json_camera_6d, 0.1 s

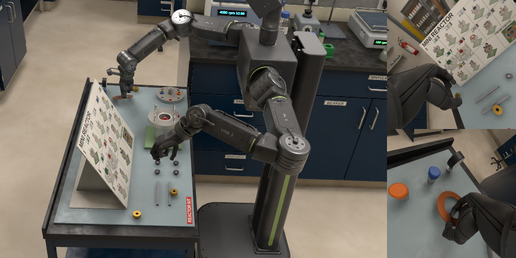R -314 -137 2080, 2 98 22, -23 -21 95, 6, tips 14 25 91, 16 49 92, 5 38 53, -8 36 47, -18 35 43. L -93 91 1496, -8 82 57, 100 4 8, 31, tips 13 -17 105, 20 -61 105, 5 -61 106, -9 -34 56, -18 -33 50. Base. Camera 1146, 8 -82 -57
{"right": {"position": [-0.314, -0.137, 2.080], "rotation": [-0.973, 0.066, -0.223, -0.232, -0.211, 0.949], "gripper": 0.006, "thumb": [0.014, 0.025, 0.091], "index": [0.016, 0.049, 0.092], "middle": [0.005, 0.038, 0.053], "ring": [-0.008, 0.036, 0.047], "little": [-0.018, 0.035, 0.043]}, "left": {"position": [-0.093, 0.091, 1.496], "rotation": [-0.042, -0.576, 0.816, 0.996, 0.045, 0.082], "gripper": 0.031, "thumb": [0.013, -0.017, 0.105], "index": [0.020, -0.061, 0.105], "middle": [0.005, -0.061, 0.106], "ring": [-0.009, -0.034, 0.056], "little": [-0.018, -0.033, 0.050]}, "base": [0.000, 0.000, 0.000]}

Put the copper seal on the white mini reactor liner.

{"right": {"position": [-0.314, -0.153, 2.078], "rotation": [-0.972, 0.062, -0.226, -0.229, -0.040, 0.973], "gripper": 0.000, "thumb": [0.015, 0.030, 0.087], "index": [0.017, 0.041, 0.087], "middle": [0.005, 0.038, 0.053], "ring": [-0.008, 0.036, 0.047], "little": [-0.018, 0.035, 0.043]}, "left": {"position": [-0.093, 0.091, 1.496], "rotation": [-0.043, -0.577, 0.816, 0.996, 0.044, 0.084], "gripper": 0.031, "thumb": [0.013, -0.017, 0.105], "index": [0.020, -0.061, 0.105], "middle": [0.005, -0.060, 0.105], "ring": [-0.009, -0.034, 0.056], "little": [-0.018, -0.033, 0.050]}, "base": [0.000, 0.000, 0.000]}
